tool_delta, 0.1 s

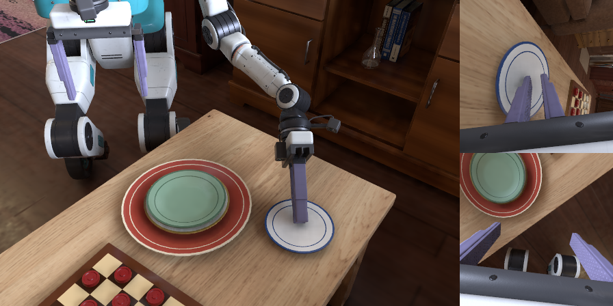R -236 437 697, 0 100 0, -99 0 -11, 128. L 149 654 561, 2 57 -82, 1 -82 -57, 17. Camera 1115, 0 65 76, 100 -1 0

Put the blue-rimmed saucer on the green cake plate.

R500500500 L506486487501498502501
